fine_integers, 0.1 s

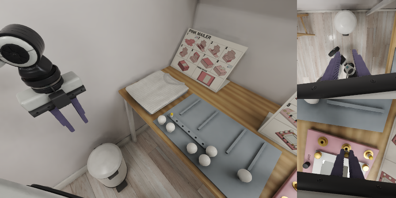R 362 -498 83, 0 0 -100, 79 -61 0, 13. L 319 303 224, 0 0 -100, 86 -51 0, 36. Base. Camera 148 19 586, 67 16 -73, 23 -97 0
36199,-49845,8286,-28186,-13860,-20,1339,31937,30259,22382,27254,15626,4,3553,0,0,0

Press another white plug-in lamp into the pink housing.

36138,-49844,7548,-28182,-13852,-22,38,31937,30257,22382,27255,15626,2,3553,-1,0,1
